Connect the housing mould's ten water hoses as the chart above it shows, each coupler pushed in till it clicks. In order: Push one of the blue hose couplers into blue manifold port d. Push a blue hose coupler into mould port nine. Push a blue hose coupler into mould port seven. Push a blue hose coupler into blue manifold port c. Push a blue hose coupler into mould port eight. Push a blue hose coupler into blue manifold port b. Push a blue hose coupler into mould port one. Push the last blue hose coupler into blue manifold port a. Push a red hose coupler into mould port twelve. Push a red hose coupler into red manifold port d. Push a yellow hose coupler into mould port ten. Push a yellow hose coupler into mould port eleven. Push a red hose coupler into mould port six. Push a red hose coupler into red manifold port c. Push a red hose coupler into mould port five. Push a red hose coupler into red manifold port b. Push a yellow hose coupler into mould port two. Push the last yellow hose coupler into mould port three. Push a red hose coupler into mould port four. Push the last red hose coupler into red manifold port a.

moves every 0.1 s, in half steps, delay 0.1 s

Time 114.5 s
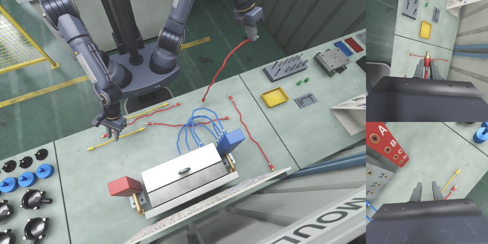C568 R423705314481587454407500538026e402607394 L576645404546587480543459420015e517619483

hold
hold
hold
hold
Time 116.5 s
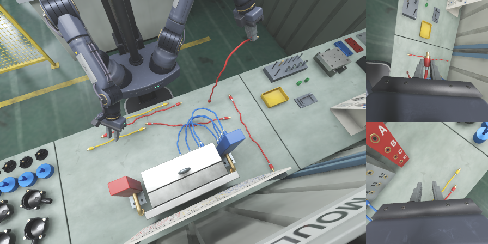C568 R423705314481587454407500538026e402607394 L576645404546587480543459420015e517619483

hold
hold
hold
hold
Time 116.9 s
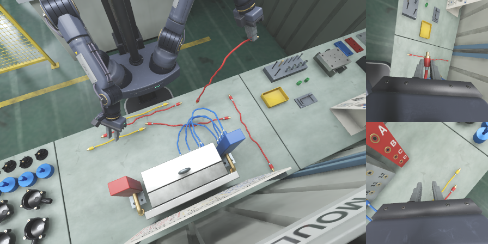C568 R423705314481587454407500538026e402607394 L576645404546587480543459420015e517619483

hold
hold
hold
hold
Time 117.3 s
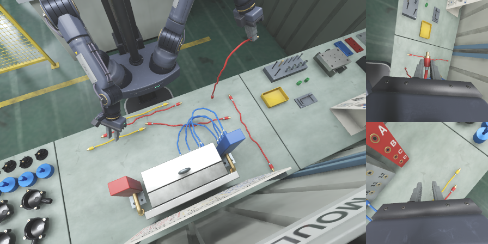C568 R423705314481587454407500538026e402607394 L576645404546587480543459420015e517619483

hold
hold
hold
hold
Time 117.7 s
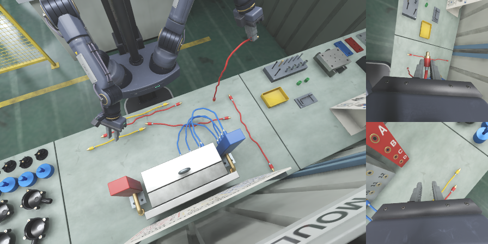C568 R423705314481587454407500538026e402607394 L576645404546587480543459420015e517619483

R496502501 L485498500
R490506499500504500500 L470500497
R483512495500506500500 L446502492500498500500
R475518492500510500500 L425504485
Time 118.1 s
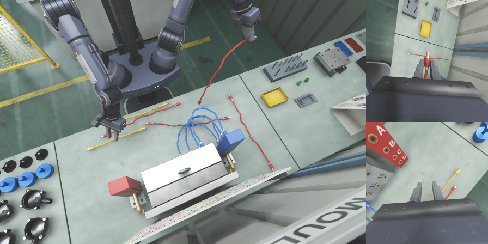C568 R422706313480587454408500539026e402607394 L573646404546587480543459420015e517619484

R469522491500512500500 L406504479500496500500
R466526489500512500500 L393504475499496502500
R466528487500514500500 L386506469499496502500e506494481
R466528487500514500500 L388506463499496502500e506488468
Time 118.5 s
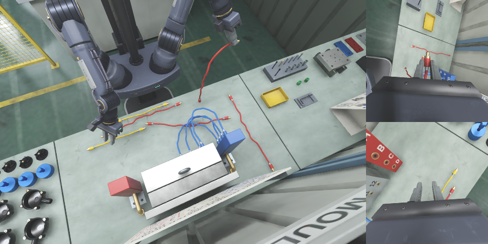C568 R416711311477587456412500547026e406608391 L553647399547586482546459421015e517619484

R466526487500514500500 L392504458e501480456
R466526489498512499500 L394502457499496502500e493476448
R466526489498514499500 L393502452
R466526489500514500500 L396502449499496502500
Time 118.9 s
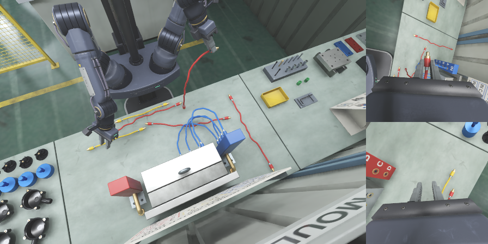C568 R409717308473587458417500555026e411610386 L531648390547587483548459423015e517616476

R466526487500514500500 L398502445
R466528487500514500500 L399502441500496500500
R466526487500514500500 L404500439500496500500
R468526488500512500500 L404500437
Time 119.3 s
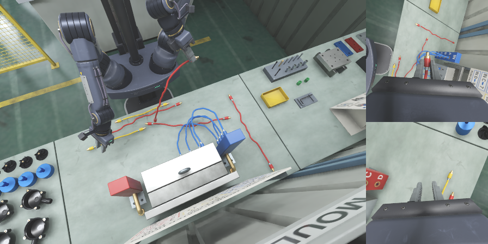C568 R402723305468587462423500564026e415613380 L510649378548587485550459424015e513610460

R468526490500512500500 L407500436499498502500
R468528490498514499500 L408500434499496502500
R468526490498514499500 L408500432
R468526488500514500500 L410500432498496499500
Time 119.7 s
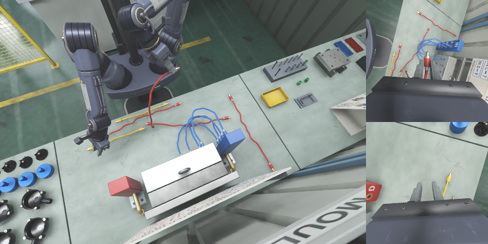C568 R396729303465587465429500571026e418617374 L491649364547587486553460425015e503607441

R471524491500512500500 L413504435500496500500
R477522493500512500500 L420512440e424514428
R494514500500510500500 L443530455502498501500e434514450
R508506507500508500500 L464548474506496502500e456512465
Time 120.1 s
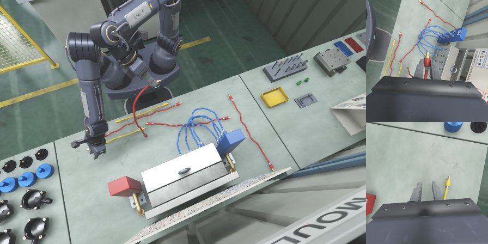C568 R390734300462587468436500577026e420621368 L473651350548587488554460426015e489609424

R527498515 L499568502508496502500e495504484
R538496518 L528580523510496503500
R544496520 L552580541510498503500
R542496519 L562576549510498503500
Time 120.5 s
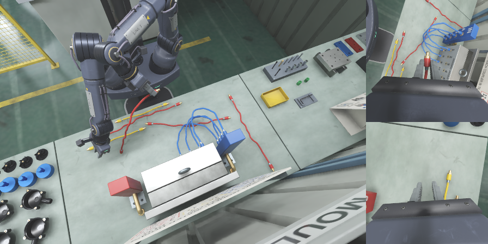C568 R396734303461587469438500578026e423622369 L475666350547588495557465425015e485610420

R540498519 L569576555510498503500
R538500518 L569574555512498502500
R540500519 L569576555512498502500
R542500519 L567574554510498501500
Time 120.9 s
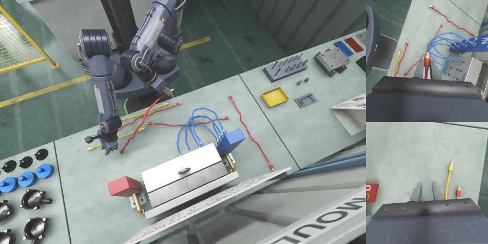C568 R404734306461587469438500578026e428622373 L489682361546589503558472423015e494608427

R542502519 L567578554510498501500
R544504520 L564580551511498504500
R544506520 L560582548511498504500
R544506520 L559584547512498502500
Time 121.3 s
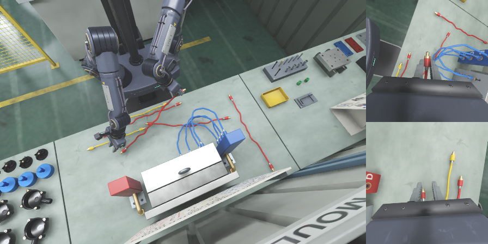C568 R414735310461587469438500578026e433622376 L502699372545589511559479422015e500608429

R544506520 L557586545512498502500
R546508521 L555590544512498502500
R548512521 L552590541512498502500
R547514523e522512511 L548592540512498502500
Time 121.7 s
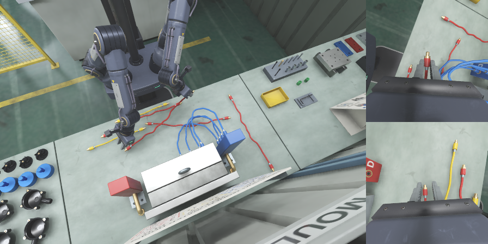C568 R423737314461587469438500578026e438624380 L515718381544588520561487422015e502610424

R547516523 L543594536512498502500
R546516521 L540596533512500502500
R544518520 L535590530512500502500e513546418
R536516518 L528576523510500501500e514546429
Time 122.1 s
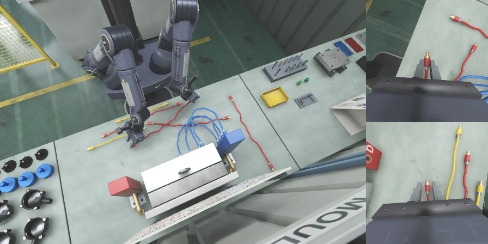C568 R433740318461587469438500578026e443627383 L524738388542586528562496421015e503617410

R527514513 L518556516506500502500
R516508509 L512536510504500501500
L503514505
R501500503 L499502502
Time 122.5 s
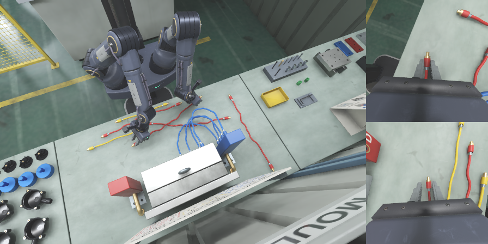C568 R438743321461587469438500578026e447630384 L528749391541585533562500421015e505625398

hold
hold
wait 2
R497512503500502500500
R494526505500504500500
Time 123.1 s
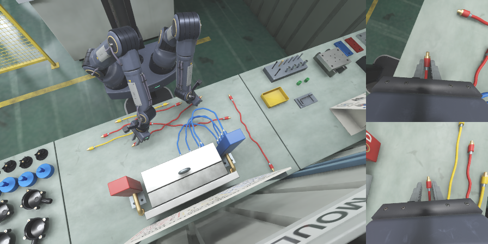C568 R439743321461587469438500578026e448630384 L528749391542585532562500421015e505625398

R494538505 L499500502
R494542505498502499500
R497536503
R497524503500502500500
